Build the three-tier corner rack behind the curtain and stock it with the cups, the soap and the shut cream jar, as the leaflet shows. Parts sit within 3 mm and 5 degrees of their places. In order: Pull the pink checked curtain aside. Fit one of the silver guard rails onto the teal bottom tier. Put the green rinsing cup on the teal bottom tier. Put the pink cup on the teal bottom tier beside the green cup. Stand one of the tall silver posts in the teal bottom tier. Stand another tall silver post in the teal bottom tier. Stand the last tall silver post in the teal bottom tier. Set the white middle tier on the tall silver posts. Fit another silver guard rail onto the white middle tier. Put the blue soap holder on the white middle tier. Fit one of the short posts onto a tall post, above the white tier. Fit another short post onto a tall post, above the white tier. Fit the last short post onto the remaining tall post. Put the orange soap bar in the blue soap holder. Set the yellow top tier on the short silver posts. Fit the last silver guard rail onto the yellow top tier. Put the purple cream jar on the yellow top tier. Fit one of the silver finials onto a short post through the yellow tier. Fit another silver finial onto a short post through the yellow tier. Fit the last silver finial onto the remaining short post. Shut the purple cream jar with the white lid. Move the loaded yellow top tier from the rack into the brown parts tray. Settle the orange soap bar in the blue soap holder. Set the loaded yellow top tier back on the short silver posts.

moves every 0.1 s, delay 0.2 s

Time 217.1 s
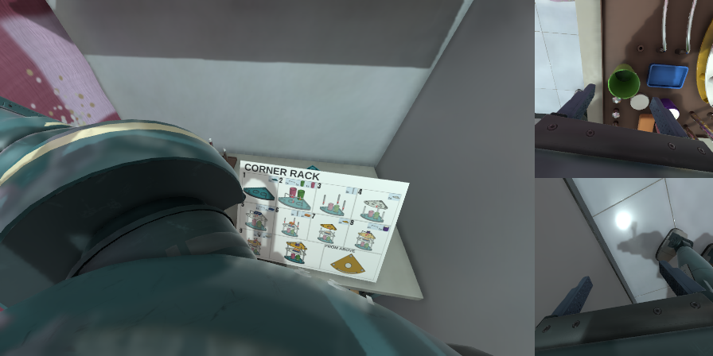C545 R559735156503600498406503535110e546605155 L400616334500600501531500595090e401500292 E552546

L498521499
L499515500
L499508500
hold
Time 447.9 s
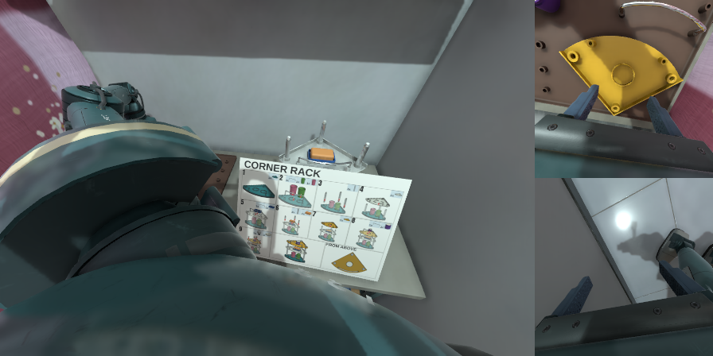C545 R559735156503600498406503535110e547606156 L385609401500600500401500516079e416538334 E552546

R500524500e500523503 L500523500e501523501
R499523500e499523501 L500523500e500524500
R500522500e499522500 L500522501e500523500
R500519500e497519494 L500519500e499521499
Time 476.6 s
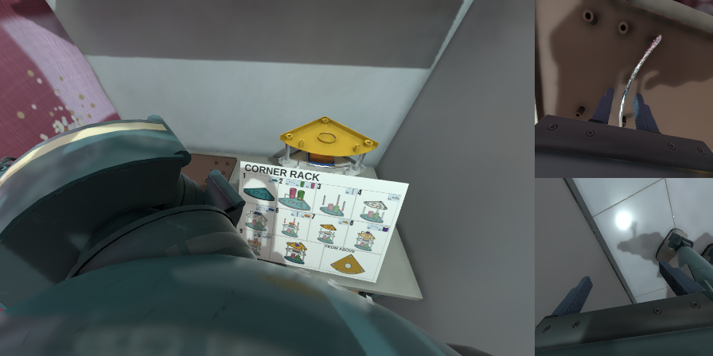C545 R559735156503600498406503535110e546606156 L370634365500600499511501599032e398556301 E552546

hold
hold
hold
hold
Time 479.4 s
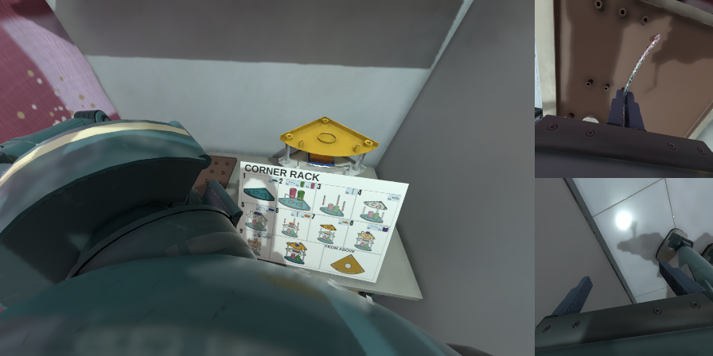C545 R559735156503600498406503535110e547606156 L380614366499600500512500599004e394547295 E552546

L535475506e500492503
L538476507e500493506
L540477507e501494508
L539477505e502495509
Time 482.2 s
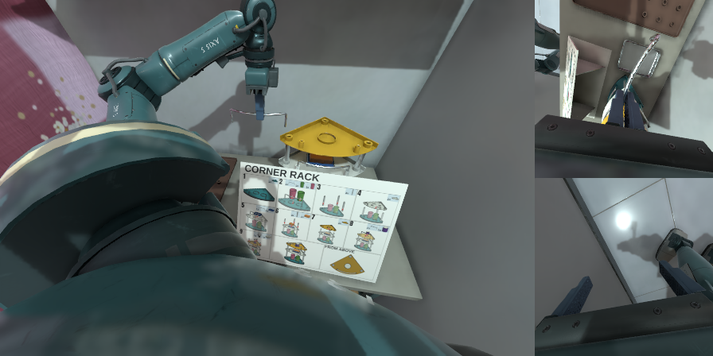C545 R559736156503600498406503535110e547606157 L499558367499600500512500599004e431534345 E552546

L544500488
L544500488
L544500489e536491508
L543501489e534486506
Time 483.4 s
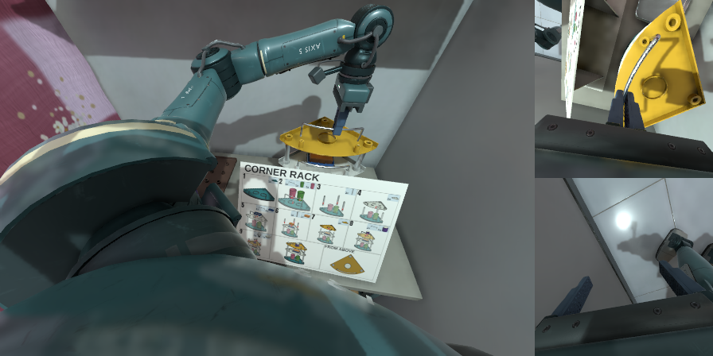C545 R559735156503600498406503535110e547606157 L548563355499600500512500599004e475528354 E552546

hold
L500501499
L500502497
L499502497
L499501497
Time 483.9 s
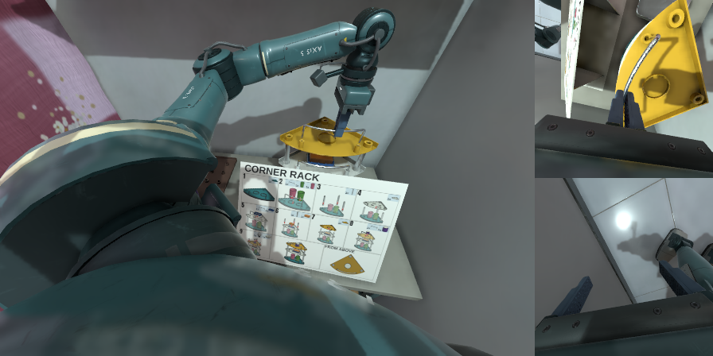C545 R559735156503600498406503535110e547606157 L549564355499600500512500599004e475528354 E552546

hold
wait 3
L501500500
L501501500
L500502500
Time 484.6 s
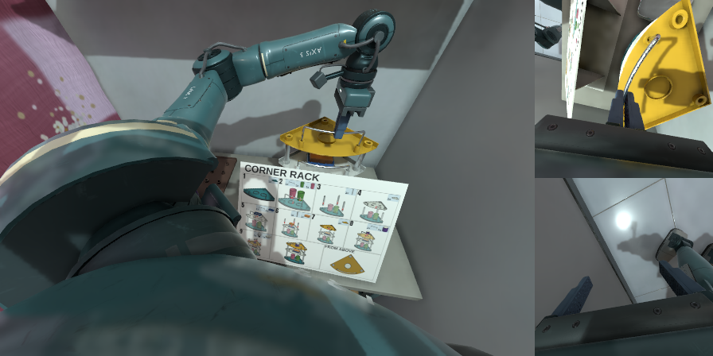C545 R559735156503600498406503535110e547606157 L548564354499600500512500599004e475528354 E552546

L500502500
L500502500
L501503500
L501503500
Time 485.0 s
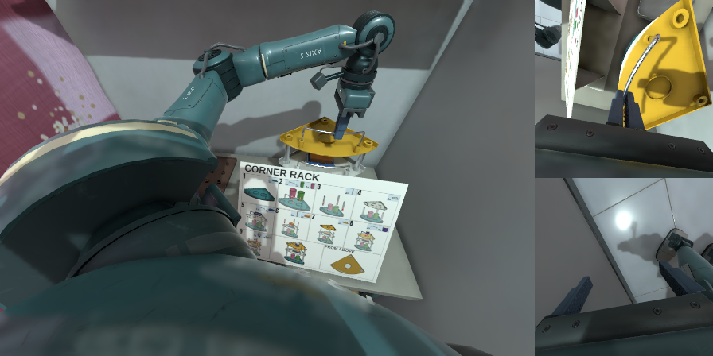C545 R559735156503600498406503535110e547606157 L548565354499600500512500599004e475529354 E552546

L500503500
L500503500
L500504500
L500504501
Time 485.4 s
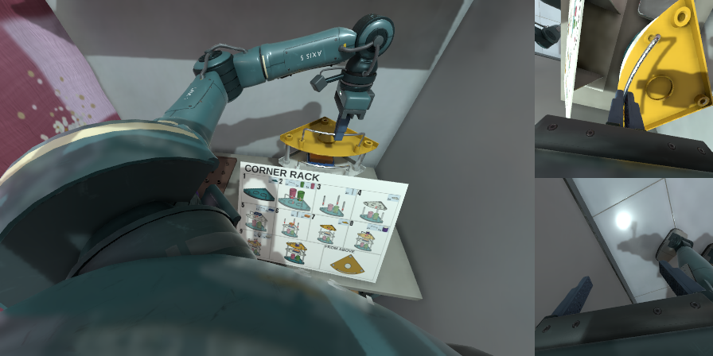C545 R559735156503600498406503535110e547606157 L549566354500600500512500599004e475529354 E552546

L501500501
hold
hold
hold
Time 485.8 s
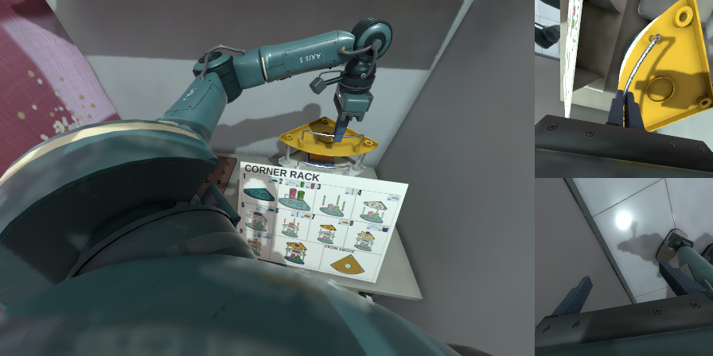C545 R559735156503600498406503535110e547606157 L549567354499600500512500599004e475529354 E552546

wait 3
L500500500
L499500499
hold
L499502500
L500503500
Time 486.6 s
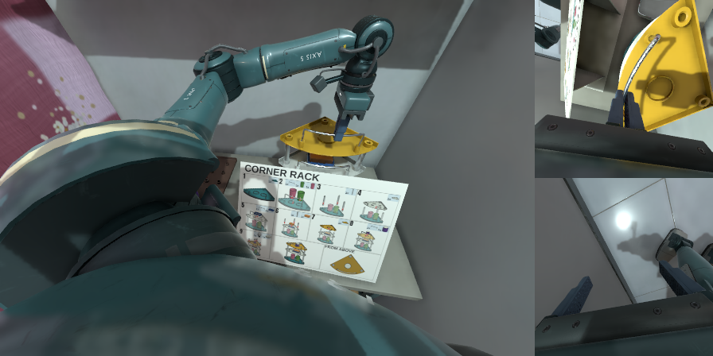C545 R559735156503600498406503535110e547606157 L549566354499600500512500599004e475529354 E552546

L499503500
L499503500
hold
L500502499
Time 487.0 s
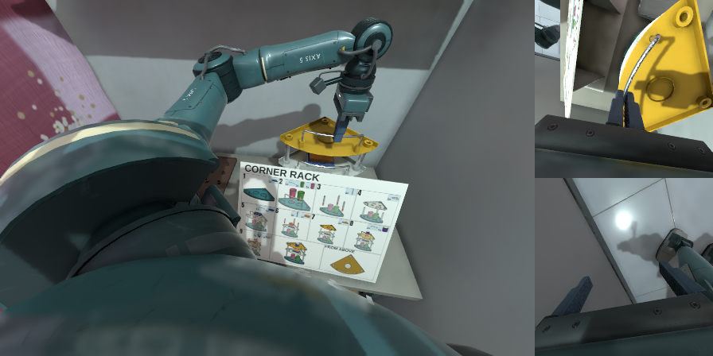C545 R559735156503600498406503535110e547606157 L548567354499600500512500599004e475529354 E552546

L500503499
L500503500
L500503501
L500503500
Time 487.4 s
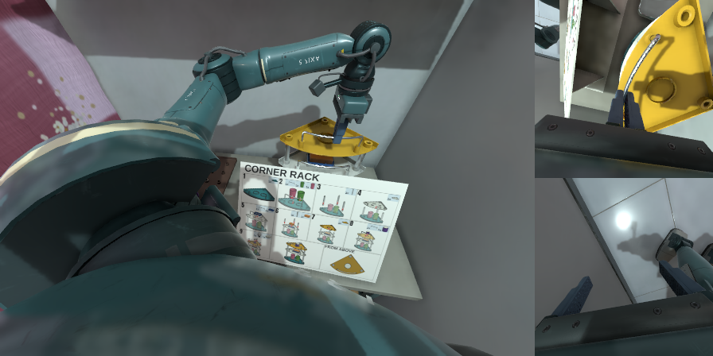C545 R559735156503600498406503535110e547606157 L548568353499600501512500599004e475530355 E552546

L500503500
L500503500
L500503500
L500503500
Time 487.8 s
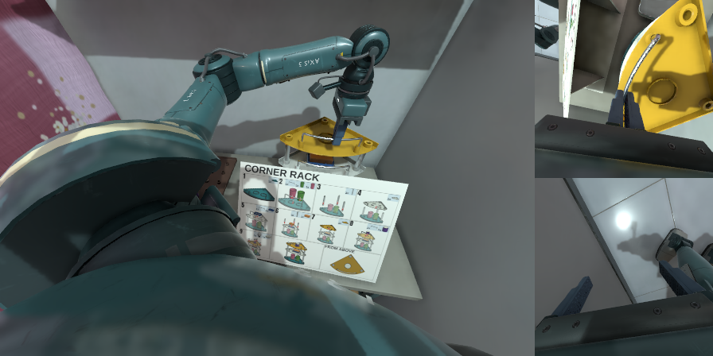C545 R559735156503600498406503535110e547606157 L548570354499600501512500599004e475530355 E552546

L500503500
L500503500
L500503500
L500504500
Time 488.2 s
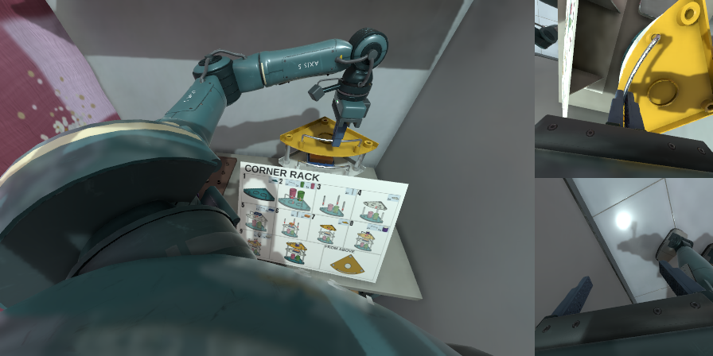C545 R559735156503600498406503535110e547606157 L548571354499600500512500599004e474531355 E552546

L500505500
hold
L501502501
hold
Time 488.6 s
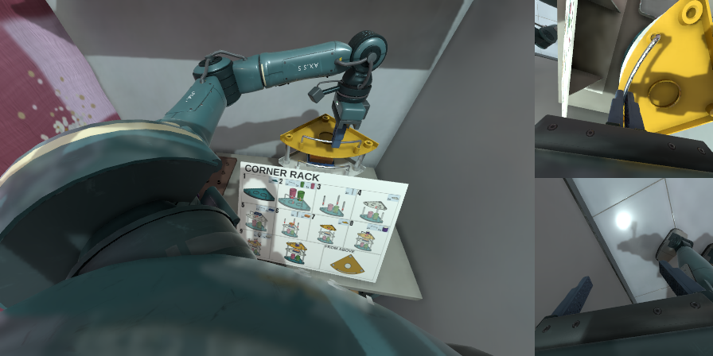C545 R559735156503600498406503535110e547606157 L548572353500600500512500599004e474531355 E552546

hold
L500500501
L500499501
L500499501
L500499501
hold
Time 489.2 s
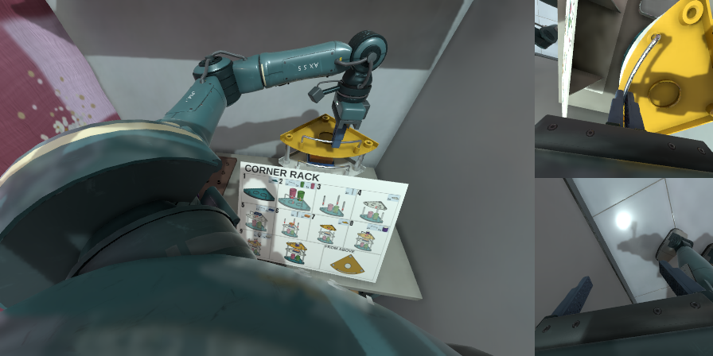C545 R559735156503600498406503535110e547606157 L548572353500600500512500599004e474531355 E552546

hold
L500501500500500500528
hold
hold
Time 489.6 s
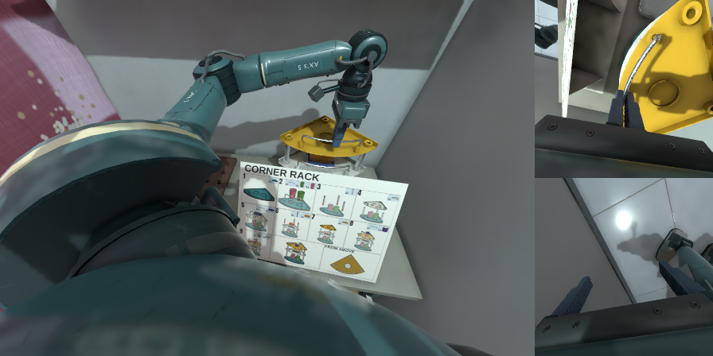C545 R559735156503600498406503535110e547606157 L548571354500600500512500599004e474531355 E552546

hold
hold
hold
hold
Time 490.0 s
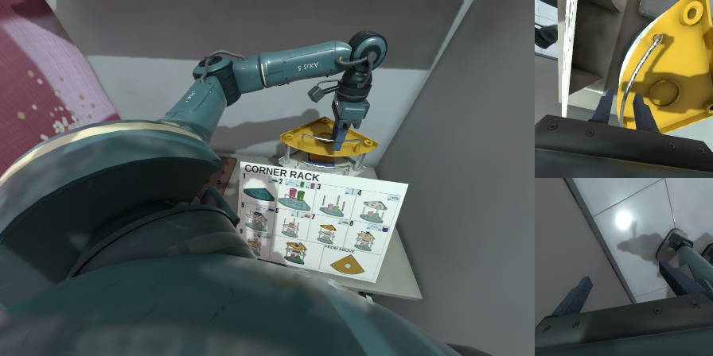C545 R559735156503600498406503535110e547606157 L548572354500600500512500599032e474531355 E552546

hold
L500490500
L499479500
L494472501
L485473504500501500534
L470482510
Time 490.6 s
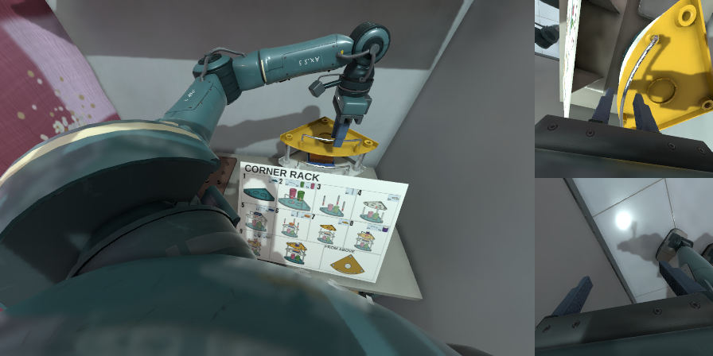C545 R559735156503600498406503535110e547606157 L548567354500600500512500599032e475530354 E552546

L457492515
L451498515
L451498514
L452498513500501501500
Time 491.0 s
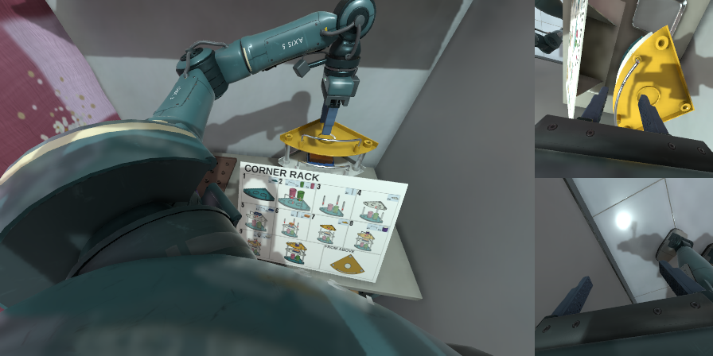C545 R559735156503600498406503535110e547606157 L537559357500600501512500599055e465528355 E552546

L452497513
L453498513
L453500513
L455503512
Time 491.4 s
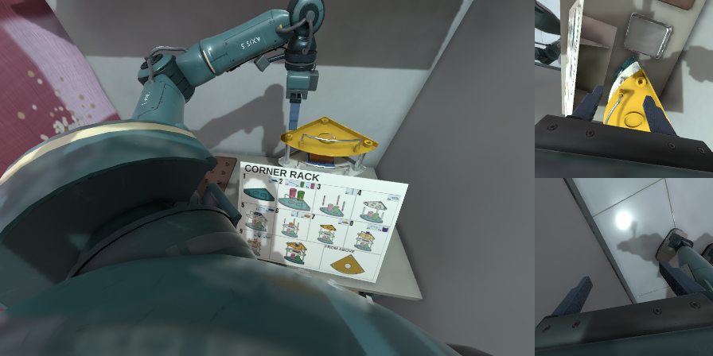C545 R559735156503600498406503535110e547606157 L516558363500600501513499599066e446530351 E552546

L456507511
L457513509500501500500
L456519507
L455521506
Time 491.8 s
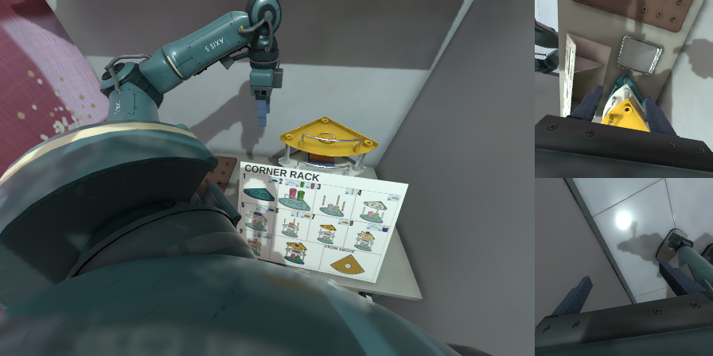C545 R559735156503600498406503535110e547606157 L497560368500600500513500599066e431532345 E552546

L455519507
L456520506500501501500e473506474
L457521504e475507474
L457522503e476506472
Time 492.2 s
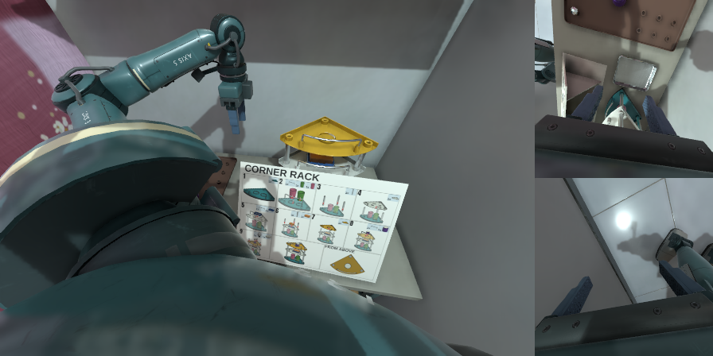C545 R559735156503600498406503535110e547606157 L478568372500600500514500599066e416534334 E552546

L454523503500500500500e478503471
L456526501e480503471
L460528497
L465531492
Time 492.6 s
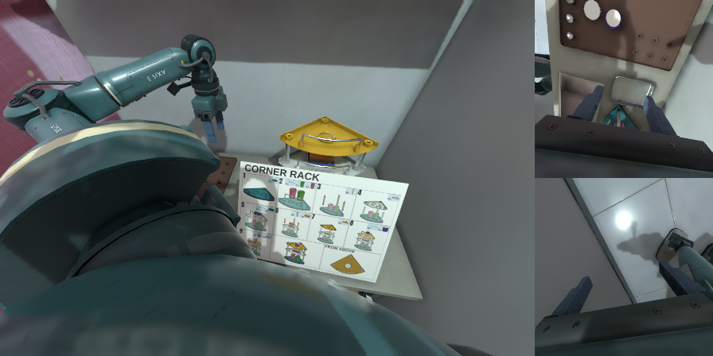C545 R559735156503600498406503535110e546606156 L459577373499600500515500599066e406536322 E552546

L468534487
L469536484e487504471
Re502500503 L469536484e489505472
L469536485e491504475
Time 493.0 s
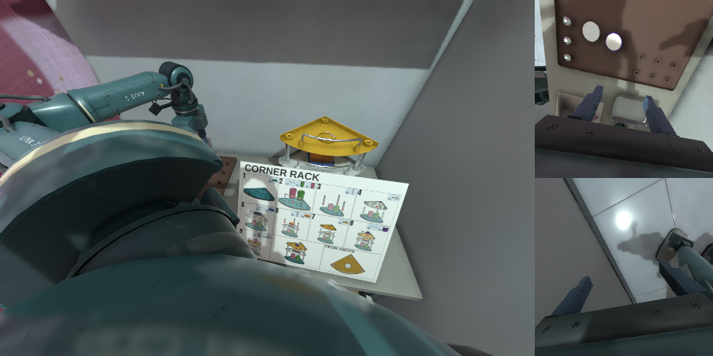C545 R559735156503600498406503535110e546606156 L444590370499600500515500599066e399537310 E552546

L471536487e493504479
L477539490e496505487
Re501500501 L485541493e499506495
L491536496e501506501
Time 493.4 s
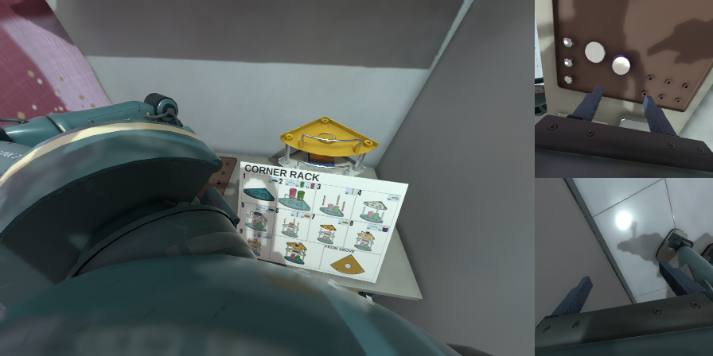C545 R559735156503600498406503534110e547606156 L430606364499600500515500599066e395539299 E552546

L494527498e501505503
L497515500e501504502
hold
hold
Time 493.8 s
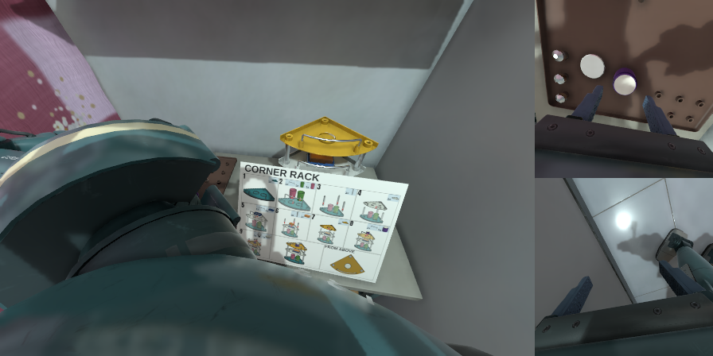C545 R559735156503600498406503534110e547606156 L426621362499600500515500599066e395541298 E552546

hold
L500508500
L500516501
L501519501
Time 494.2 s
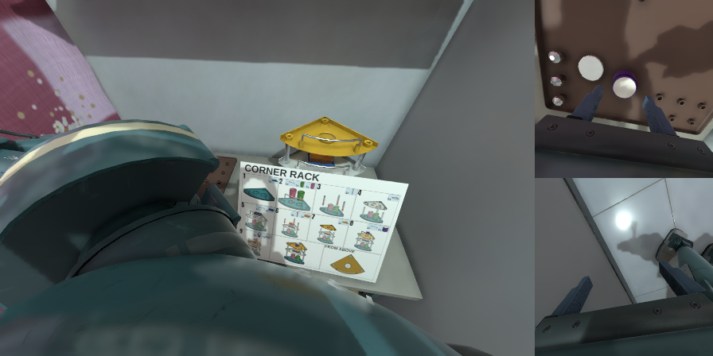C545 R559735156503600498406503534110e547606156 L425622362499600501515500599066e395542299 E552546

L500518500
L500518501e503506506
L499518502e503508506
L500518501e503507506
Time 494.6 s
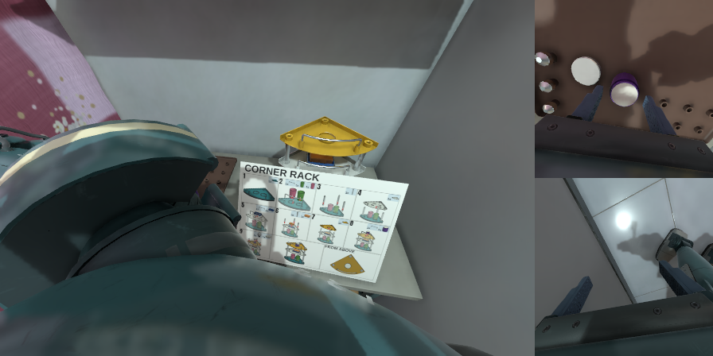C545 R559735156503600498406503535110e547606156 L425631362499600500515500599066e396543302 E552546

L500517500
L500510500
L500503500
hold
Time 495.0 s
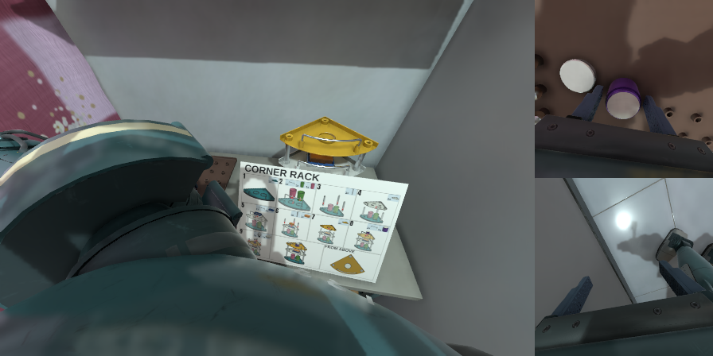C545 R559735156503600498406503535110e547606157 L425638363499600500515500599066e397546304 E552546

hold
L500500500
hold
L500500500500500500496
hold
L500500500500500500496
L500500500500500500496
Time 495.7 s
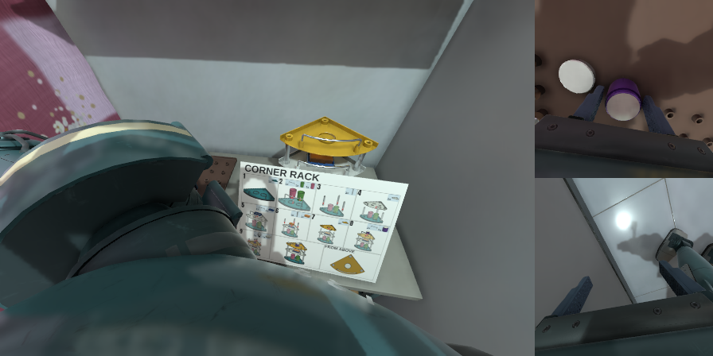C545 R559735156503600498406503535110e547606157 L425638363499600500515500599062e397546304 E552546

L500500500500500500496
L500500500500500500496
L500500500500500500496
L500500500500500500496
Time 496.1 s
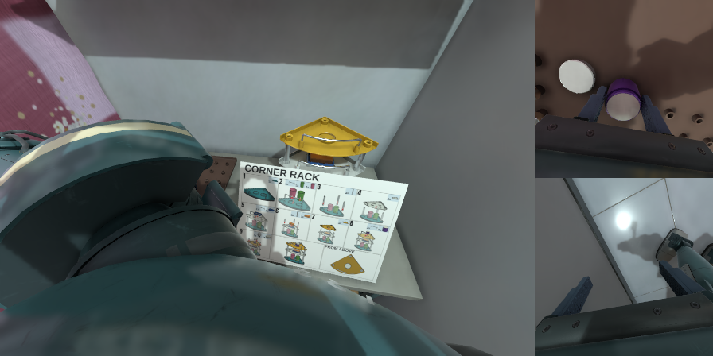C545 R559735156503600498406503535110e547606157 L425638363499600500515500599054e397546304 E552546

L500500500500500500496
hold
L500500500500500500496
hold
L500500500500500500506
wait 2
L500491500
L500480500
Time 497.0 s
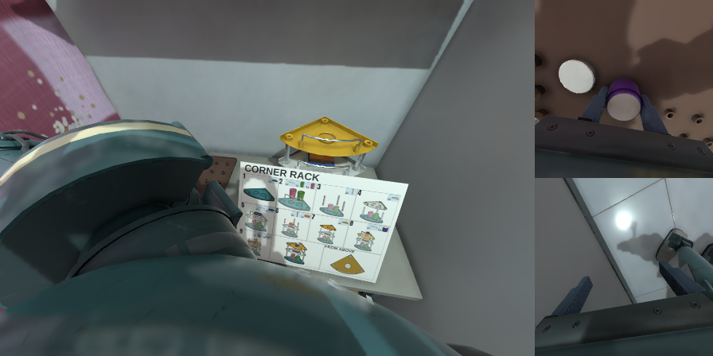C545 R559735156503600498406503535110e547606157 L425638363499600500515500599050e397546304 E552546

L501469500e496493491
L504462502499501500500e496493491
L507459505e498492496
L509458508e499492500
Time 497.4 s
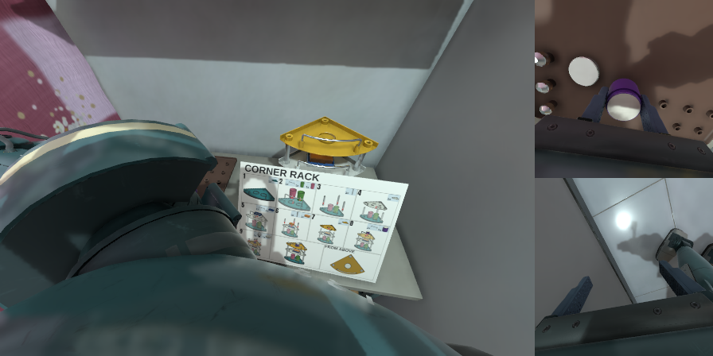C545 R559735156503600498406503535110e547606157 L426629363499600501515500599050e396543302 E552546

L510458508e500493502
L511459507e501494503
L514461508e502495508
L518463510e504496513
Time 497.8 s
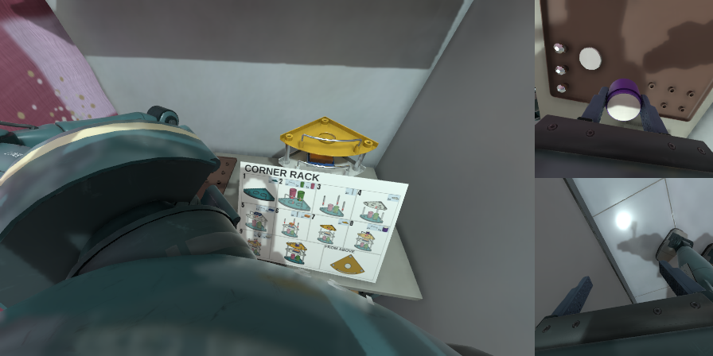C545 R559735156503600498406503535110e547606157 L430611366499600500516500599050e395540301 E552546

L524466512e507497518
L528469512
L531470512
L531470512
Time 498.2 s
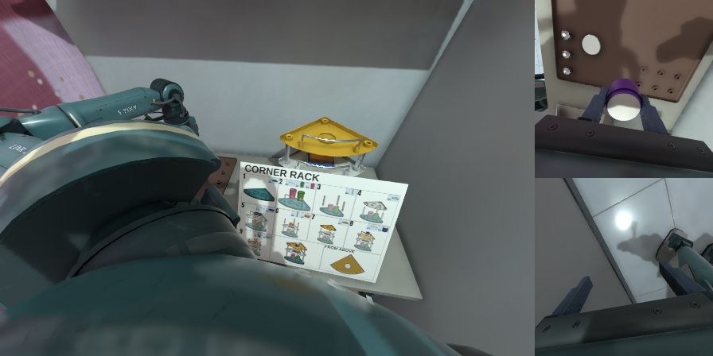C545 R559736156503600498406503534110e547606157 L438595370499600500516500599050e397539306 E552546

L532470511
L532470511
L532471511e518500528
L531473512e520500528
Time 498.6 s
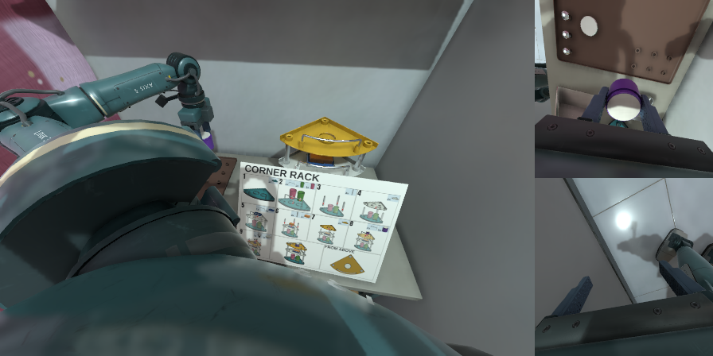C545 R559736156503600498406503534110e547606157 L452583375499600500516501599050e402537317 E552546

L533477510e521498527
L535480506
L537484503
L539487502
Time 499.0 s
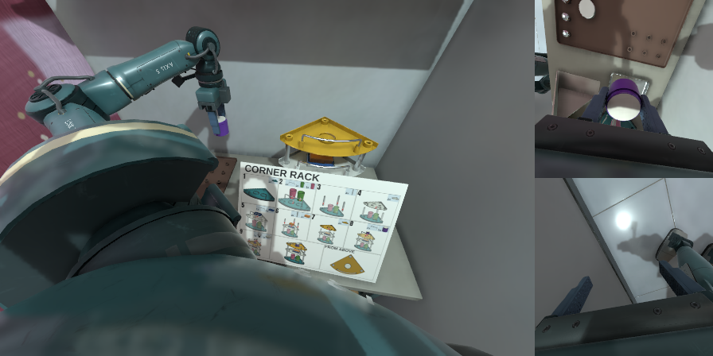C545 R559736156503600498406503535110e547606157 L465572379499600499516501599050e411536329 E552546

L541489501
L542489500
L542490499
L542490498
